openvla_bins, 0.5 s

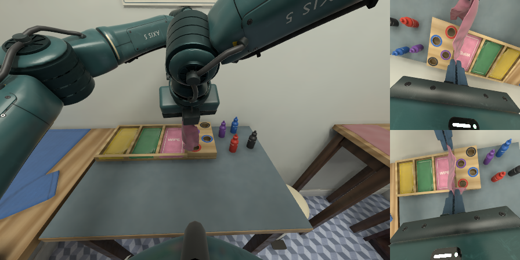R -19 -27 355, -8 32 94, 99 -8 11, 2. L -32 -103 454, 1 85 53, -100 5 -7, 2. Base. Head 0 37. Camera 396, 0 -80 -60

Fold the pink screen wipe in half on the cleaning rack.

127 127 131 131 137 135 0 130 124 130 134 132 131 0 128 128 128 128 128
